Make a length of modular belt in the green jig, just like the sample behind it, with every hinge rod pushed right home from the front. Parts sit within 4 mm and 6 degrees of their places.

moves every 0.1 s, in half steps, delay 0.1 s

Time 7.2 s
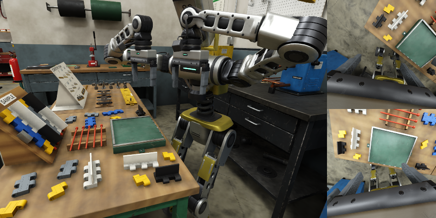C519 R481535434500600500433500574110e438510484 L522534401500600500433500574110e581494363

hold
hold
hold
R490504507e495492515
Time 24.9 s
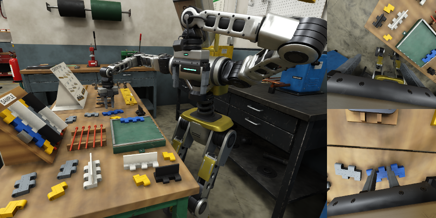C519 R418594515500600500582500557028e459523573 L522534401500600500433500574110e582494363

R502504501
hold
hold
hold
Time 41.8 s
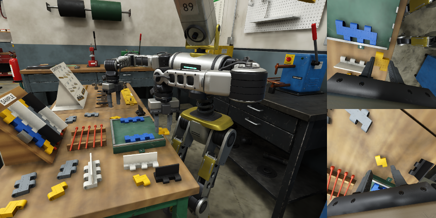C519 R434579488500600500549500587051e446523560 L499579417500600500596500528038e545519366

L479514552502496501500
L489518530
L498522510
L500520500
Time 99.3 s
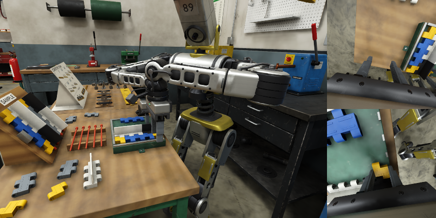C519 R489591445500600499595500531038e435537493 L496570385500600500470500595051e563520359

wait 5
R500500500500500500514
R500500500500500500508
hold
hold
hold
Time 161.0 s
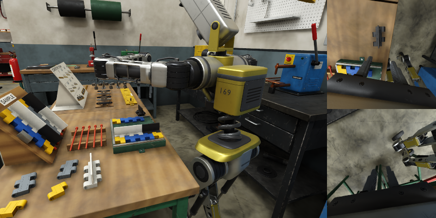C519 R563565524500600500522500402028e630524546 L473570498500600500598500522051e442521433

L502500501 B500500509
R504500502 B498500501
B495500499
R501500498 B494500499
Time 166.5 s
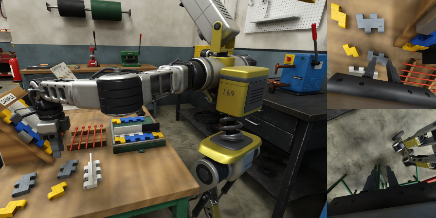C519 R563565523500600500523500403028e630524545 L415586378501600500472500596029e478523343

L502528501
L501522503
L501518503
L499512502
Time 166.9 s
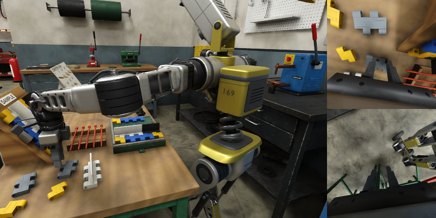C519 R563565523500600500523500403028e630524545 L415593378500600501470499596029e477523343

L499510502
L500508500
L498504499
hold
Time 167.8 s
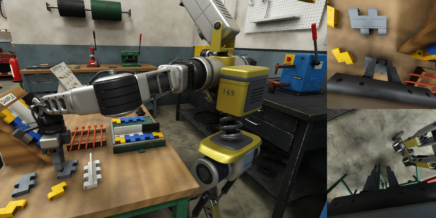C519 R563565523500600500523500403028e630524545 L415596378500600501471499596029e476523344

L499508502
L499510502498500499500
L499510502
L499508502
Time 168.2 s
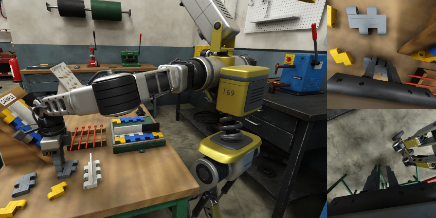C519 R563565523500600500523500403028e630524545 L415598378500600500470500596029e475523344

L499508502
L499508502
L499506502500502500500
L502504501
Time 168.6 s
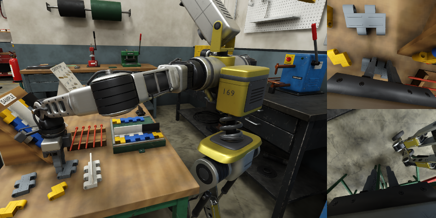C519 R563565523500600500523500403028e630524545 L415599379500600500471500596029e475523345

hold
hold
hold
L500500500500500500470
hold
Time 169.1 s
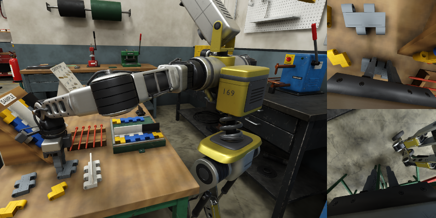C519 R563565523500600500523500403028e630524545 L415600379500600500471500596029e475523345

hold
hold
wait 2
L498488499
L498474499
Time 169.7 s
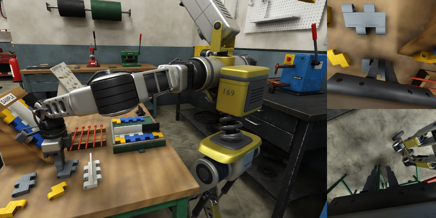C519 R563565523500600500523500403028e630524545 L415599379500600500471500596018e475523345

L500458500e509504495
L502444501
L502426501
L506416505500504500500
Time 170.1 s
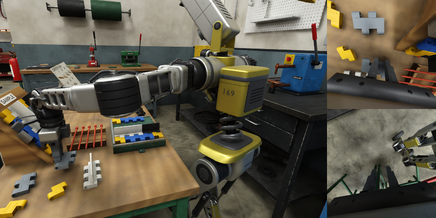C519 R563565523500600500523500403028e630524545 L415586379500600500471500596018e477523343

L519430526501514498500
L531452549501524498500
L534476566500530500500e489504506
L537494574500532500500
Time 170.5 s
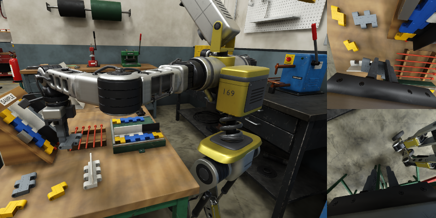C519 R563565523500600500523500403028e630524545 L420575386500600500484500599018e478522343

L540502573500532500500
L541504569500532500500
L539502568501532498500
L537500569501534498500
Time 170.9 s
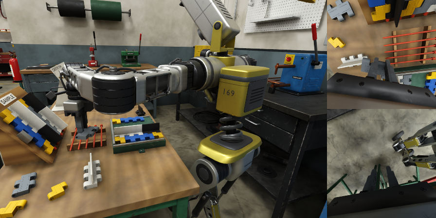C519 R563565523500600500523500403028e630524545 L428575402499600500509500600018e474522345

L537500569500534500500
L536500567500532500500
L535500564501532498500
L535502564501532498500
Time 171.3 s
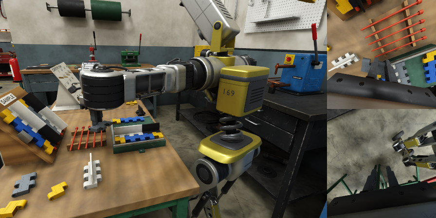C519 R563565523500600500523500403028e630524545 L436575417500600500534500594018e467522350

L538502561502532501500
L544500557502532501500
L554498555500532500500
L561498554500532500500
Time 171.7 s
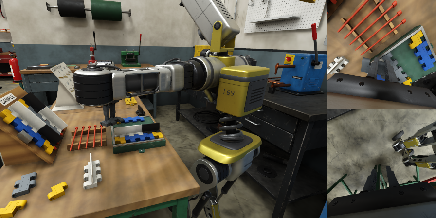C519 R563565522500600500523500403028e630524545 L448575432499600500559500581018e457522360

L562496552501534498500
L563496550501534498500
L562496552500532500500e462500564
L559498553500532500500
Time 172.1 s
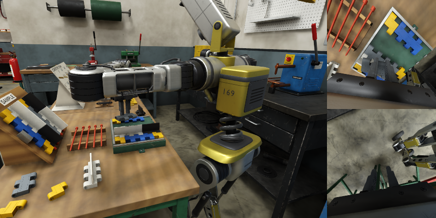C519 R563565523500600500523500403028e630524545 L460575442500600500576500565018e450523369

Re499498502 L560500551500532500500e465496577
L561502550500532500500
L561504550500532500500
L559510544501530498500
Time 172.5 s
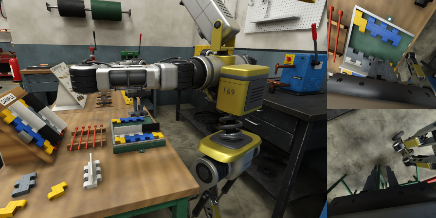C519 R563565523500600500523500403028e630523545 L475575455499600500591501542018e441523392

L545526531501522498500e488506560
L527540519501514498500
L511534509
L503526503
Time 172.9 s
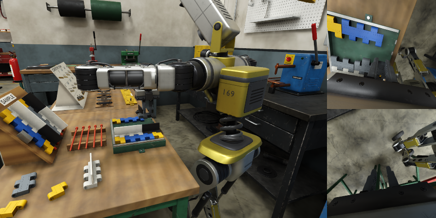C519 R563565523500600500523500403028e630524545 L482581460500600500595500531018e440525401

L500522500
L498518499
L498514499
L500510500
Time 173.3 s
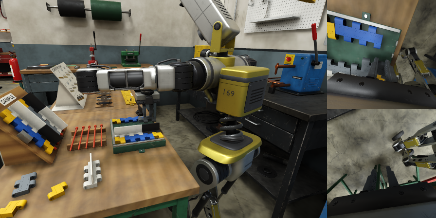C519 R563565523500600500523500403028e630524545 L482586460500600500595500531018e440527401

L500508500
L500506500
hold
hold
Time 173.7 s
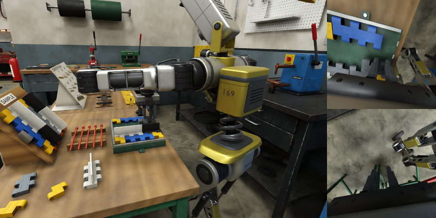C519 R563565523500600500523500403028e630524545 L482587460500600500595500531018e440528401

hold
L500502500
L501504503
L501506503
hold
L500504500
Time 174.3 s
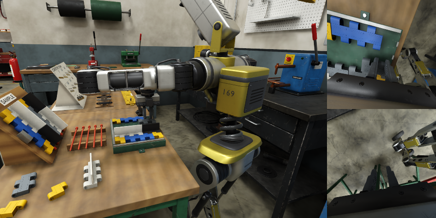C519 R563565523500600500523500403028e630524545 L482588460500600500595500531018e440528401

L501504498
L500504500
L498504499
L498506499
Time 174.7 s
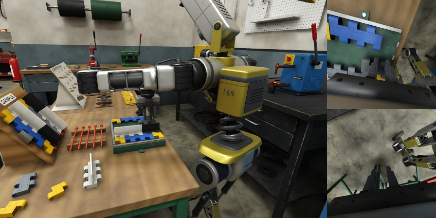C519 R563565523500600500523500403028e630524545 L482589460500600500595500531018e440529401

L500508500
L500506500
L500506500
L501506498
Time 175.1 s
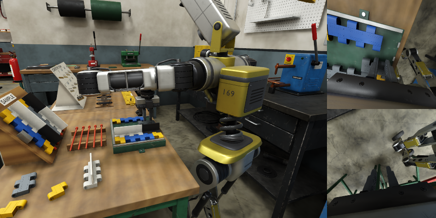C519 R563565523500600500523500403028e630524545 L482591460500600500595500531018e440529401

L501506498
L501504498
L502502496
hold
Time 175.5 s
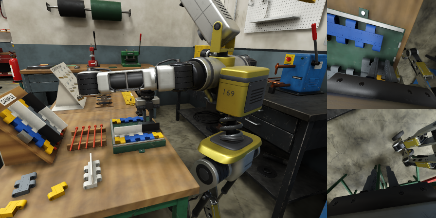C519 R563565523500600500523500403028e630524545 L482592460500600500595500531018e440530401

hold
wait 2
L501500498
L499500497
L499500497
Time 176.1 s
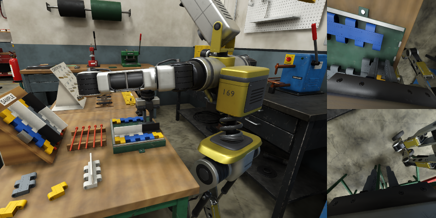C519 R563565523500600500523500403028e630524545 L482592459500600500595500531018e440530401

hold
hold
L500500500499500502514
L500500500499500502510
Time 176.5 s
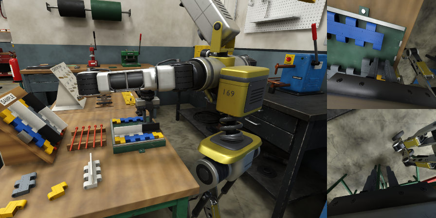C519 R563565523500600500523500403028e630524545 L482592459500600500595500531032e440530401

L500500500500500500500
hold
hold
hold
L498488499
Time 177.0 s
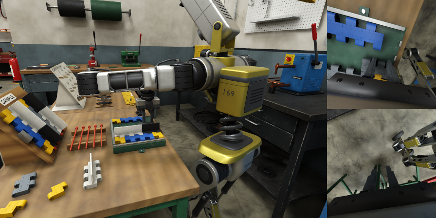C519 R563565523500600500523500403028e630524545 L482592459500600500595500531028e440530401

L498474499
L498458499
L495446496500498500500
L480440482500488500500
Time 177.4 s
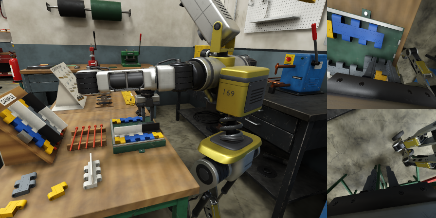C519 R563565523500600500523500403028e630524545 L482586459500600500595500531028e440528400

L462446467500478500500
L446466454500472500500
L435486444498470499500
L433498439498468499500
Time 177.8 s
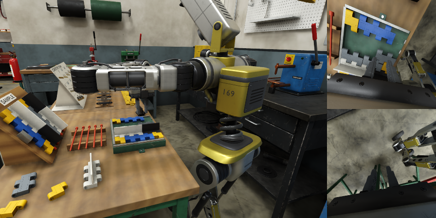C519 R563565523500600500523500403028e630524545 L472575450500600501588500547028e444523381

L435502440500466500500
L436500438500466500500
L436500438500466500500
L438500439499466502500
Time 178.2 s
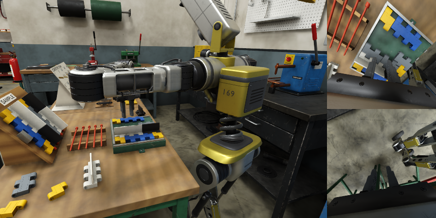C519 R563565523500600500523500403028e630524545 L459575439500600501575499566028e452523367

L439500440499468502500
L446502434500468500500
L455506429500466500500e548500452
L465504427497466501500
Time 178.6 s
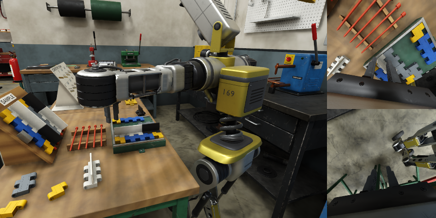C519 R563565523500600500523500403028e630524545 L446575424500600501556499583028e463522354

L469502429497468501500
L469502427500468500500
L467500428500466500500e544504471
L466500430500466500500
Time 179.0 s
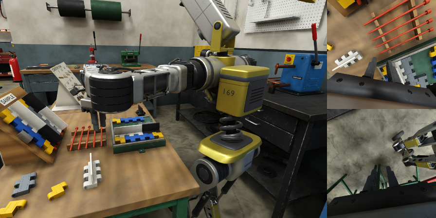C519 R563565523500600500523500403028e630524545 L438576408500600500533500594028e474522345

L465502432500468500500
L464504429499468502500
L465506427499466502500e525504487
L465502427498466499500
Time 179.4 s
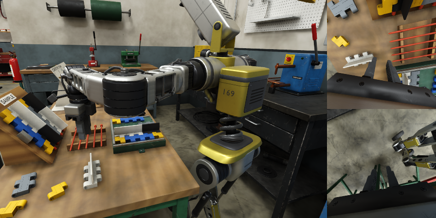C519 R563565523500600500523500403028e630524545 L431576392500600501508499600028e481522341

L465498427498466499500
L465500427500466500500
L461504430499468502500
L447510437499470502500e481504507
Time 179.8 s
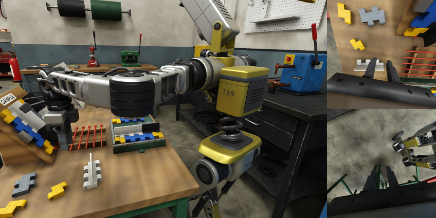C519 R563565523500600500523500403028e630524545 L422577374500600501478499598028e485522339

L433512445500474500500
L419516455500478500500
L414518461497480501500
L414522468497482501500
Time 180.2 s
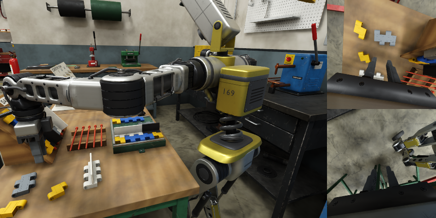C519 R563565523500600500523500403028e630524545 L408579363501600501462499592028e478522343

L420528473499484502500
L444540488499488502500
L469548501
L487540505499498502500
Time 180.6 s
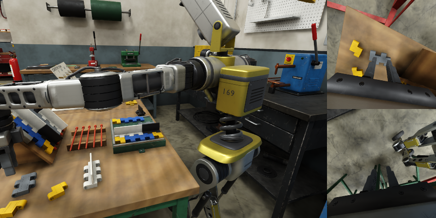C519 R563565523500600500523500403028e630524545 L392586358500600501450500587028e464523353

L498528504
L503520503
L501516503
L499512502
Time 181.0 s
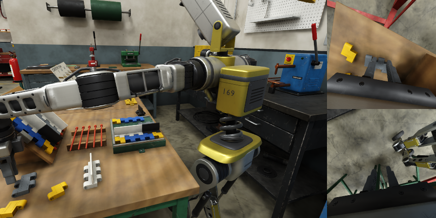C519 R563565523500600500523500403028e630524545 L391593358500600500449500586028e462523355

L502508501
L502506501
L500506500
hold
